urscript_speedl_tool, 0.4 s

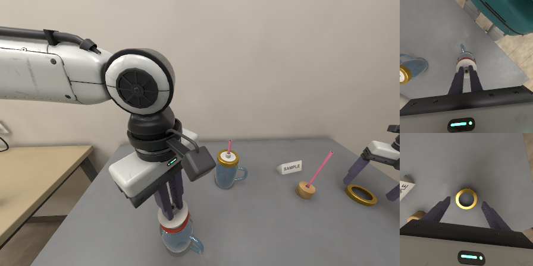R 585 411 286, 0 100 -1, 82 0 -57, 97. L -58 290 154, 0 100 0, -62 0 -79, 17. Base. Camera 463, 0 54 84, 100 0 0

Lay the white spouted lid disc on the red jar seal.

speedl(in_tool([0.004, 0.001, 0.008, 0.00, 0.00, 0.00]), a=5) # right
rq_move(67) # right
speedl(in_tool([0.002, -0.002, 0.004, 0.00, 0.00, 0.00]), a=5) # left
rq_move(228) # left
set_base([0.000, 0.000, 0.000])
